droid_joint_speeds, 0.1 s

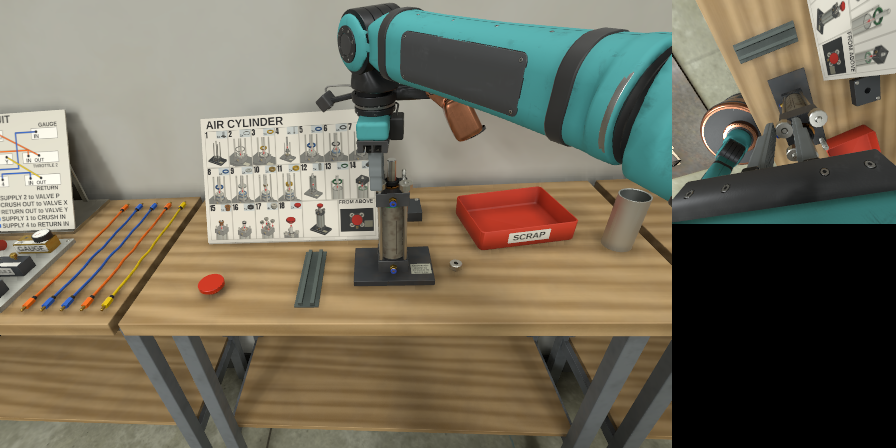R joints -19 -6 94 0 92 129, 565 169 226, 1 0 -100, 94 -35 0, 24. Base. Camera -18 317 539, 83 -10 -56, -17 -98 -9

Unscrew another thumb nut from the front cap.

[0.01, -0.01, 0.02, 0.03, -0.01, -2.06, 0.83, 0.000, 0.000, 0.00]
